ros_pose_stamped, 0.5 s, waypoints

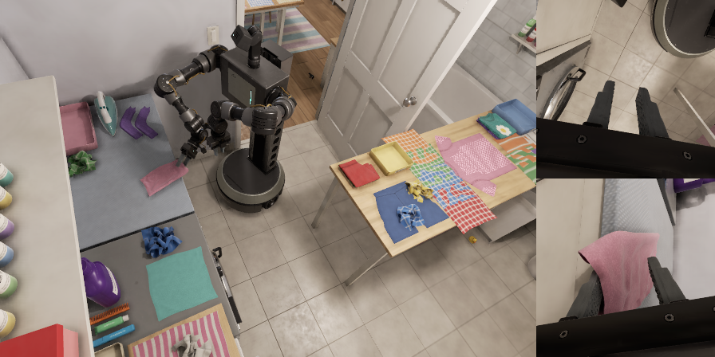R 594 26 863, 87 27 -41, 39 12 91, 54. L 437 174 1003, 0 0 -100, -100 8 0, 28. Base. Camera 1035 971 2238, -45 -34 -83, -71 70 9
right_pose: {position: {x: 0.5937, y: 0.0258, z: 0.8629}, orientation: {x: 0.498, y: 0.676, z: 0.437, w: 0.323}}
right_gripper: {position: 0.0537}
left_pose: {position: {x: 0.4374, y: 0.1742, z: 1.0027}, orientation: {x: -0.678, y: 0.735, z: -0.001, w: 0.002}}
left_gripper: {position: 0.0277}
base: {forward: 0.0000, left: 0.0000, turn_left: 0.000}

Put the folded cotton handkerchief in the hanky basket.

right_pose: {position: {x: 0.5866, y: 0.0243, z: 0.8549}, orientation: {x: 0.500, y: 0.676, z: 0.435, w: 0.322}}
right_gripper: {position: 0.0473}
left_pose: {position: {x: 0.4369, y: 0.1747, z: 1.0032}, orientation: {x: -0.683, y: 0.730, z: 0.000, w: 0.002}}
left_gripper: {position: 0.0270}
base: {forward: -0.0001, left: 0.0000, turn_left: 0.000}
